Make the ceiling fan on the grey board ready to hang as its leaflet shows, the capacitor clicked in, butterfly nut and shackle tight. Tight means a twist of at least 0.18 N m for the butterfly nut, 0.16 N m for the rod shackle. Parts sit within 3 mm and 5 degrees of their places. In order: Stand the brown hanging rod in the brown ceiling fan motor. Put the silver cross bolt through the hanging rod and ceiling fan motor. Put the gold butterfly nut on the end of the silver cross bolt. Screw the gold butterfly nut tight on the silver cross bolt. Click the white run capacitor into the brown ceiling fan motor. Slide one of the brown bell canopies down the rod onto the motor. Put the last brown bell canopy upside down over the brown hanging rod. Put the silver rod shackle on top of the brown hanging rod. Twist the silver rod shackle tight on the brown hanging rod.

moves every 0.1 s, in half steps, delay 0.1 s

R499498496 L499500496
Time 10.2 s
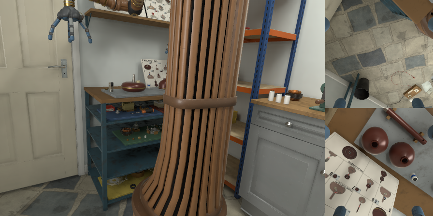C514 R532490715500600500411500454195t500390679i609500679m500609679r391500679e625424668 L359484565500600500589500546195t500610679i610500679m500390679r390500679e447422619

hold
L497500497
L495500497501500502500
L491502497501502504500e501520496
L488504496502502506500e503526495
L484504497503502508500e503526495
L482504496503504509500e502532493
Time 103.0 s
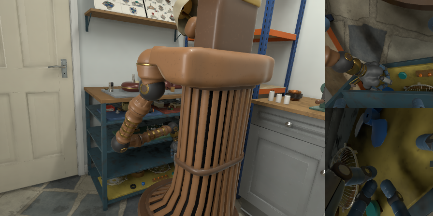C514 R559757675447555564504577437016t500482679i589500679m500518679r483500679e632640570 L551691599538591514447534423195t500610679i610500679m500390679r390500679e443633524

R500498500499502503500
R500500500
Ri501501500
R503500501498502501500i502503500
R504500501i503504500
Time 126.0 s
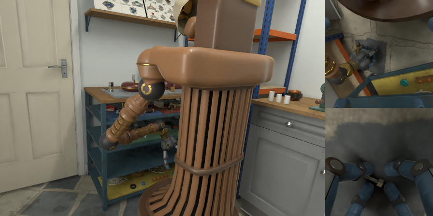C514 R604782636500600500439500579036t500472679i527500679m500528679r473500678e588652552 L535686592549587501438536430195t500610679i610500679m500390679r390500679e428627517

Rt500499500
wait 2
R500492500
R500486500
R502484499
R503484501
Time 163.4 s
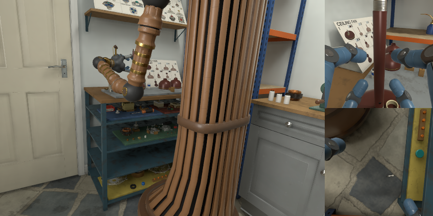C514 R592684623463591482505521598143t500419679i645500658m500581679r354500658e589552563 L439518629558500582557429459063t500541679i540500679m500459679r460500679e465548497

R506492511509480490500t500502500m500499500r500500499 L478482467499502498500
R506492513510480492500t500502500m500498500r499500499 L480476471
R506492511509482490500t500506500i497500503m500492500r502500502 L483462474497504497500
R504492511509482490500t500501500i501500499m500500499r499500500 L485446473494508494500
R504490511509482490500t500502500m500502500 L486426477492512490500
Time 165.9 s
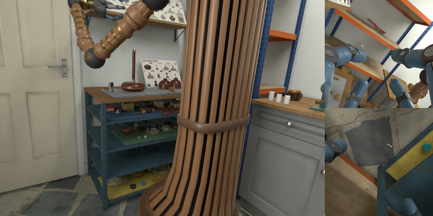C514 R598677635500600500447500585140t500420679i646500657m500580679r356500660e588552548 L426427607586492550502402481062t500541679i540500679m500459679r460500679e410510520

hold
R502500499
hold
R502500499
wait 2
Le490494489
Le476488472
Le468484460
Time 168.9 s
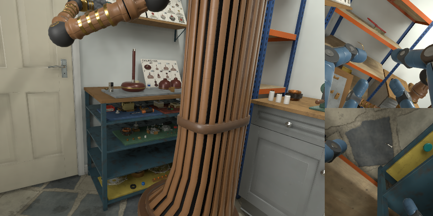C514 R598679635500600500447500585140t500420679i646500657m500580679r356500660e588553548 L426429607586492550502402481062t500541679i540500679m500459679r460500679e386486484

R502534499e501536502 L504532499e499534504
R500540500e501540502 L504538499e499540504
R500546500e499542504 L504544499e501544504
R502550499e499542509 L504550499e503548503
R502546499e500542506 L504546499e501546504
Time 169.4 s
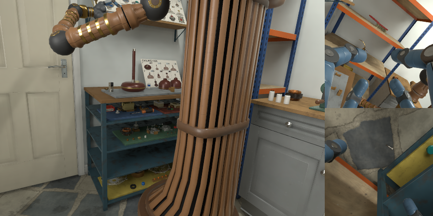C514 R598689635500600500447500585140t500420679i646500657m500580679r356500660e588563548 L426439607586492550502402481062t500541679i540500679m500459679r460500679e386496484

R500542500e499542504 L504542499e501542504
R500540500e499540503 L504538499e499538504
R502540499e501540502 L504538499e499538504
R501540497e501540502 L502538499e499540504
R499538498e500540500 L502536499e499538504
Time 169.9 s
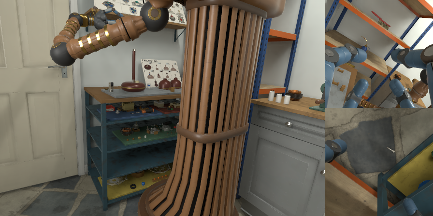C514 R598702635500600500447500585140t500420679i646500657m500580679r356500660e588575549 L426452607586492550502402481062t500541679i540500679m500459679r460500679e386508484

R500538500e499540503 L504538499e499538503
R502538499e499540503 L504538499e499538503
R502540499e499540504 L504540499e501540504
R500540500e501540504 L504538499e501540504
R500538500e501540504 L502536499e499538504
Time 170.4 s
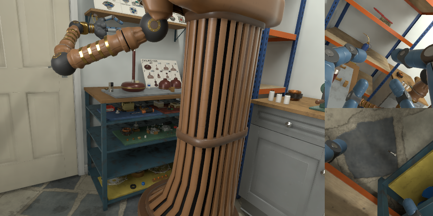C514 R598713635500600500448500585140t500420679i646500657m500580679r356500660e587586549 L426463607586492550502402481062t500541679i540500679m500459679r460500679e386519484

R500538500e501540502 L502536499e499536504
R502538499e499540503 L504536499e499538503
R502538499e499540503 L504536499e499538503
R500538500e501540502 L504536499e499538504
R500538500e501540502 L502538499e499540504
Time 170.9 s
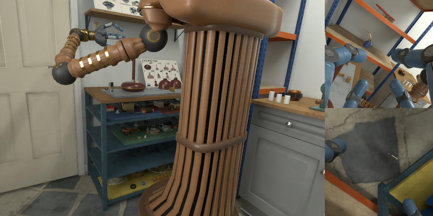C514 R598724635500600500448500585140t500420679i646500657m500580679r356500660e587597549 L426474607586492550502402481062t500541679i540500679m500459679r460500679e386530484

R500542500e499540504 L502540499e501542504
R500540500e499540504 L504540499e501540502
R500538500e501540502 L504538499e499538503
R501538497e500540500 L502534499e499538503
R502540499e501540502 L502538499e499540504
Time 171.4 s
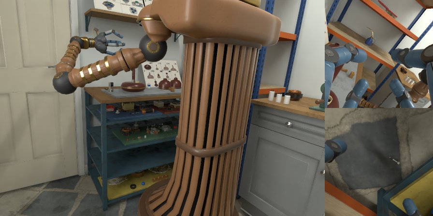C514 R598735635500600500447500585140t500420679i646500657m500580679r356500660e588608549 L426485607586492550502402481062t500541679i540500679m500459679r460500679e386541484

R500538500e501540502 L504538499e499538503
R500538500e499540503 L504538499e501540502
R502538499e499540503 L504536499e499538504
R500538500e501540502 L502536499e499538504
R500538500e501540502 L502536499e499538503
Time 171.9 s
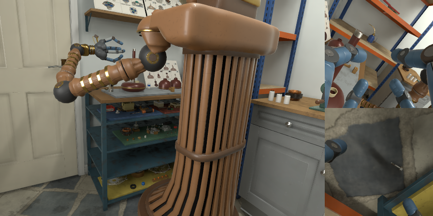C514 R598746635500600500448500585140t500420679i646500657m500580679r356500660e587619549 L426496607586492550502402481062t500541679i540500679m500459679r460500679e386552484

R500540500e499540503 L502540499e501540502
R500540500e499540504 L504540499e501540502
R500538500e501540502 L504536499e499538503
R500538500e501540502 L502536499e499538503
R502538499e501540502 L502538499e499540504
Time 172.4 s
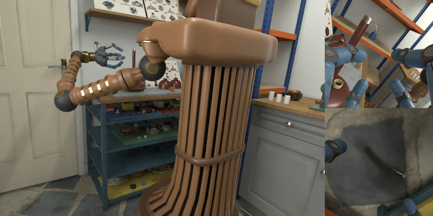C514 R598756635500600500447500585140t500420679i646500657m500580679r356500660e587629549 L426507607586492550502402481062t500541679i540500679m500459679r460500679e386563484

R500540500e501540502 L502538499e501540504
R500540500e501540502 L504536499e499540503
R500534500e499540498 L504532499e499536503
R500526500e500540494 L502526499e497532503
R502520499e501530496 L502520499e497522503
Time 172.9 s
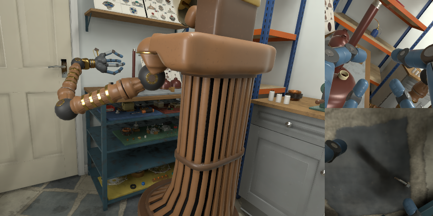C514 R598767635500600500447500585140t500420679i646500657m500580679r356500660e588641549 L426517607586492550502402481062t500541679i540500679m500459679r460500679e386573484

R500514500e501516502 L502512499e499514503
Re499504504
hold
R502502499 L504500499
hold
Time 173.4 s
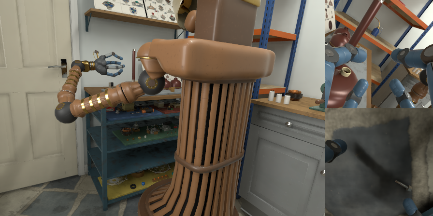C514 R598770635500600500447500585140t500420679i646500657m500580679r356500660e588645548 L426520607586492550502402481062t500541679i540500679m500459679r460500679e386577484

hold
hold
R501502502
R501506504
R504510505
R504510505
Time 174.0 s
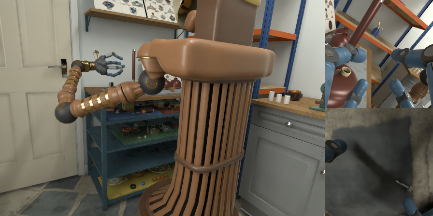C514 R598771635500600500447500585140t500420679i646500657m500580679r356500660e588645549 L426520607586492550502402481062t500541679i540500679m500459679r460500679e386577484

R504510505
R504510505
R502510506
R502510506
R504510505
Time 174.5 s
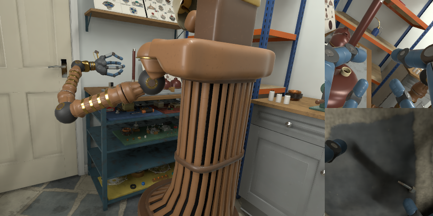C514 R599774637500600500448500585140t500420679i646500657m500580679r356500660e587645552 L426520607586492550502402481062t500541679i540500679m500459679r460500679e386577484

R504508505
R502508506
R502510506
R502510506
R501510504
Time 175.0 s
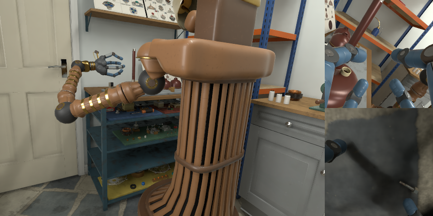C514 R600776639500600500447500585140t500420679i646500657m500580679r356500660e587645556 L426520607586492550502402481062t500541679i540500679m500459679r460500679e386577484

R501510502
R500512500
R500510500
R500510500
R500510500
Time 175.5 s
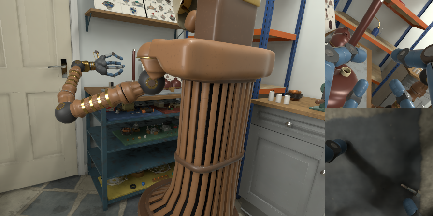C514 R600779639500600500448500585140t500420679i646500657m500580679r356500660e587645559 L426520607586492550502402481062t500541679i540500679m500459679r460500679e386577484

R500508500
R499508496
R497506497
R496504495
R494502494
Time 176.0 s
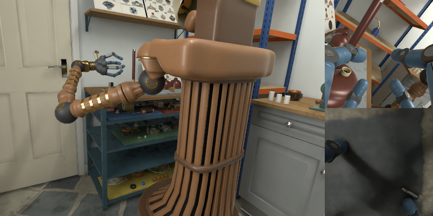C514 R600782639500600500448500585140t500420679i646500657m500580679r356500660e587645561 L426520607586492550502402481062t500541679i540500679m500459679r460500679e386577484

R493500492
R492500494
R492500494
R492500494
R492498494
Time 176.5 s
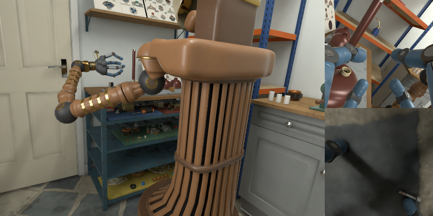C514 R598782637500600500448500585140t500420679i646500657m500580679r356500660e587645559 L426520607586492550502402481062t500541679i540500679m500459679r460500679e386577484

R492498494
R493500492
R495500491
R495500491
R494500489
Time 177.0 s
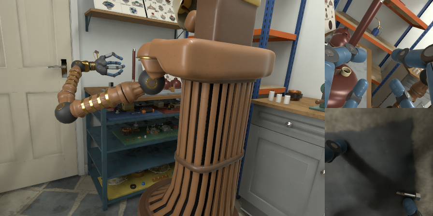C514 R596782635500600500447500585140t500420679i646500657m500580679r356500660e587645556 L426520607586492550502402481062t500541679i540500679m500459679r460500679e386577484

R494500489
R495500491
R496500493
R496500493
R495500491
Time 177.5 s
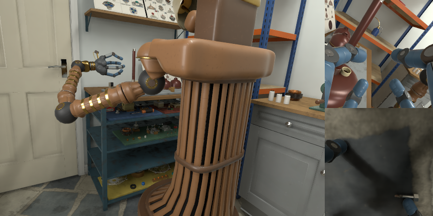C514 R594782633500600500447500585140t500420679i646500657m500580679r356500660e587645554 L426520607586492550502402481062t500541679i540500679m500459679r460500679e386577484

R495500491
R497500491
R497500491
R497500491
R497500491
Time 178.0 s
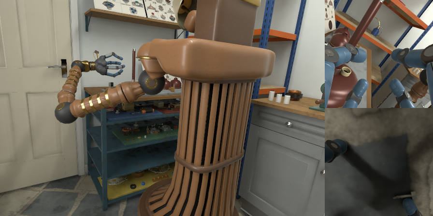C514 R593782630500600500448500585140t500420679i646500657m500580679r356500660e587645551 L426520607586492550502402481062t500541679i540500679m500459679r460500679e386577484

R499500492
R500502494
R500502494
R499500492
R502500493
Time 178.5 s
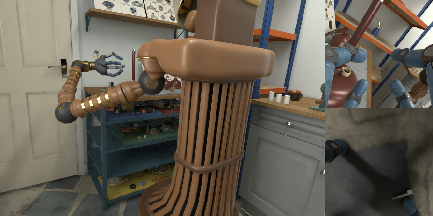C514 R593782628500600500447500585140t500420679i646500657m500580679r356500660e587645549 L426520607586492550502402481062t500541679i540500679m500459679r460500679e386577484

R503500495
R501498496
hold
R499500496
R501502496
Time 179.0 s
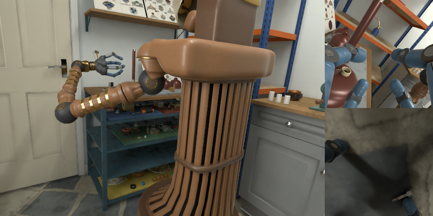C514 R593782627500600500447500585140t500420679i646500657m500580679r356500660e588645548 L426520607586492550502402481062t500541679i540500679m500459679r460500679e386577484

R501502496
R503500495
R502500493
hold
hold
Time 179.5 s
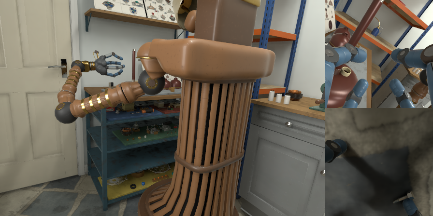C514 R593782625500600500448500585140t500420679i646500657m500580679r356500660e588645547 L426520607586492550502402481062t500541679i540500679m500459679r460500679e386577484

hold
hold
hold
hold
hold
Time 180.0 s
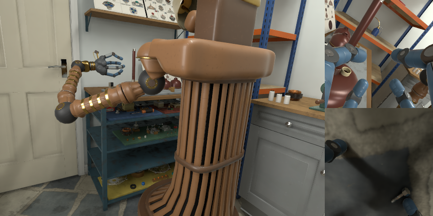C514 R593782625500600500447500585140t500420679i646500657m500580679r356500660e588645547 L426520607586492550502402481062t500541679i540500679m500459679r460500679e386577484

R500498500
R500492500
R499484503
R497476503
R497474503
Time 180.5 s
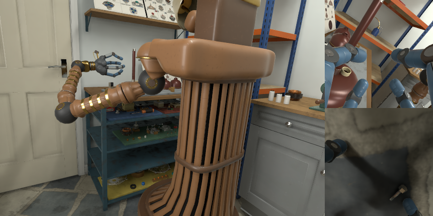C514 R593780625500600500447500585140t500420679i646500657m500580679r356500660e588644545 L426520607586492550502402481062t500541679i540500679m500459679r460500679e386577484

R501484502
hold
hold
hold
R492498509t500502500m500497500r498500498
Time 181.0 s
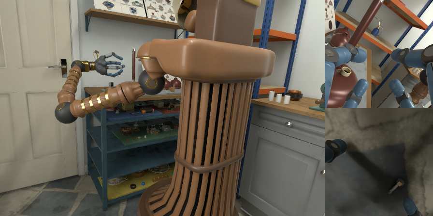C514 R593777626500600500447500585140t500420679i646500657m500580679r356500660e588644543 L426520607586492550502402481062t500541679i540500679m500459679r460500679e386577484

R485498518499498498500t500508500m500492500
R484496522t500511500m500488500
R485496524498498501500t500509500m500488500r497500497
R484496527t500509500m500488500
R484500527501498502500t500511500m500488500
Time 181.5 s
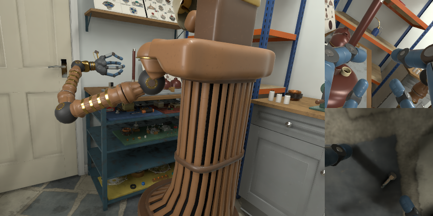C514 R589776631501600499446501584117t500431679i646500657m500568679r358500661e588645547 L426520607586492550502402481062t500541679i540500679m500459679r460500679e386577484

R486500526t500512500m500488500
R487500523500498500500t500512500m500488500
R490502520500496500500t500513500m500488500
R493506517t500513497m500488496
R495510510t500513491m500488491
